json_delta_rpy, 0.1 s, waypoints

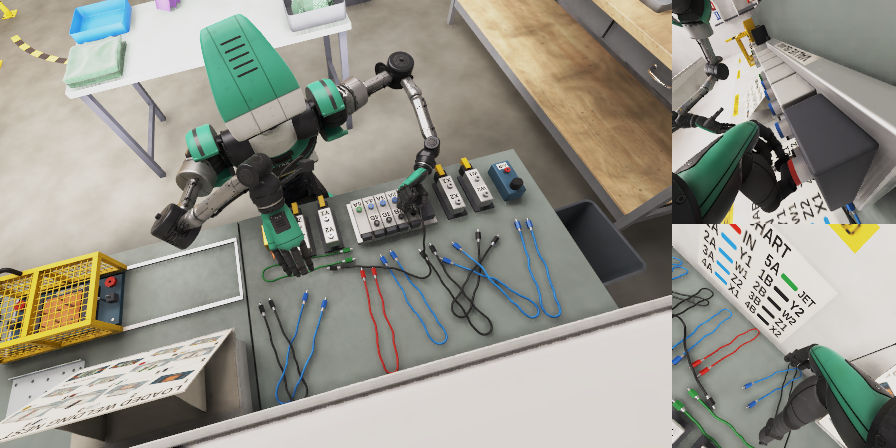R 548 -59 291, 0 0 -100, 100 0 0, 96, tips 15 -12 123, 21 106 124, 4 106 125, -13 107 122, -28 104 102. L 503 313 81, 93 -21 -29, 22 98 0, 2, tips 19 -34 106, 18 -58 107, 7 -45 63, -10 -43 56, -22 -42 51. Base. Camera 883 -40 992, -45 11 -89, 41 91 -9

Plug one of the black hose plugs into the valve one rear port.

{"right": {"position": {"x": 1.1, "y": 0.9, "z": -0.5}}, "left": {"position": {"x": 2.4, "y": 1.1, "z": -1.9}, "rotation": {"roll": -0.1, "pitch": 0.1, "yaw": 0.0}, "grip": 0.00, "thumb": {"thumb_x": 2.1, "thumb_y": -14.9, "thumb_z": -8.7}, "index": {"index_x": 3.1, "index_y": 14.4, "index_z": -8.9}, "middle": {"middle_x": 0.0, "middle_y": 0.7, "middle_z": 0.8}, "ring": {"ring_x": -0.5, "ring_y": 0.4, "ring_z": 0.5}, "little": {"little_x": 0.7, "little_y": 0.9, "little_z": 0.6}}}
